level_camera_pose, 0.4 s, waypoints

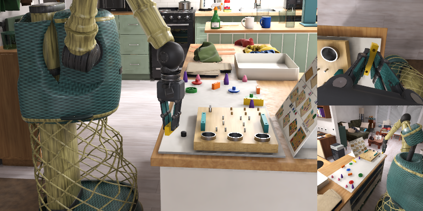R 33 471 1310, 0 100 0, -93 0 38, 14. Base. Camera 562, -1 30 95, 100 2 0
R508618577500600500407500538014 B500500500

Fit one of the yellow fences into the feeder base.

R544611586500600500403500524000
